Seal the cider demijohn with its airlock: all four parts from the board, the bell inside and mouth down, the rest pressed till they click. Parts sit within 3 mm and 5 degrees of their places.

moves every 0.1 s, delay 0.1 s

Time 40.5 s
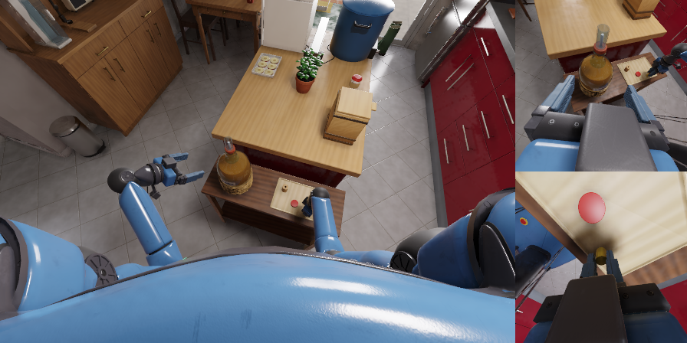C562 R566748325499600500569500572020e555651256 L443658344561557555567500426094e446651247

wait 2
R500499500
R500496500
R500492499
R500488499
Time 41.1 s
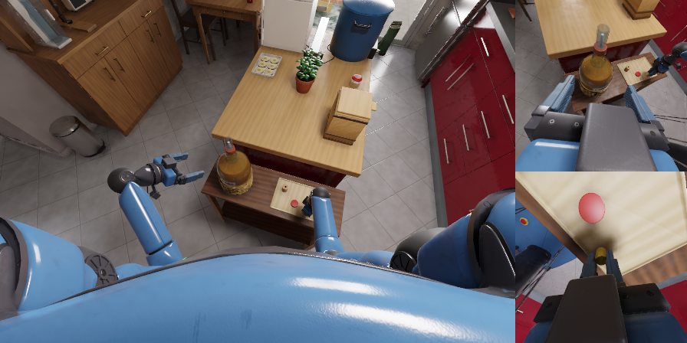C562 R566748325499600500569500572020e555651256 L443658344561557555567500426094e446651247

R500483500
R500479501
R499477501
R498474502
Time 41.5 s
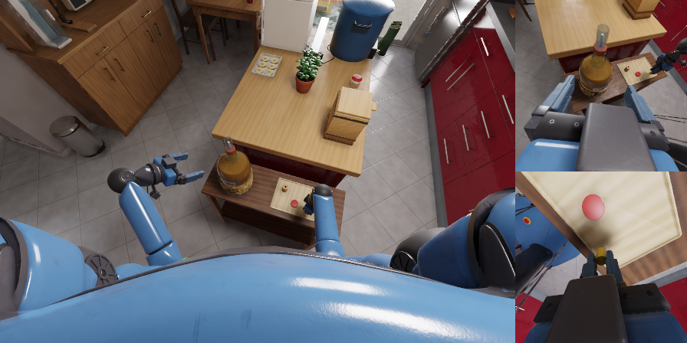C562 R566739325499600500569500572020e555651252 L443658344561557555567500426094e446651247

R495472504
R491470507
R486469512
R482469516
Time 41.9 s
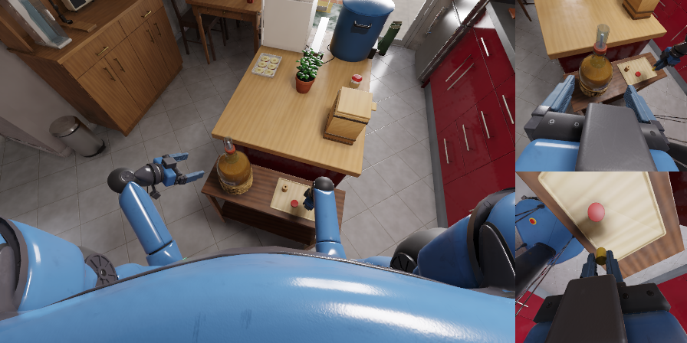C562 R562726327500600500569500572020e554651249 L443658344561557555567500426094e446651247

R479470518
R477470520499500500500
R475471522
R473472522
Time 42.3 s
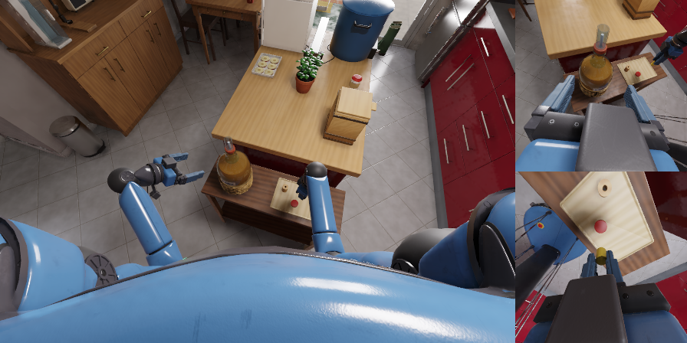C562 R553712336500600500570500572020e554651255 L443658344561557555567500426094e446651247

R473471521
R474471520
R474471520
R475472519
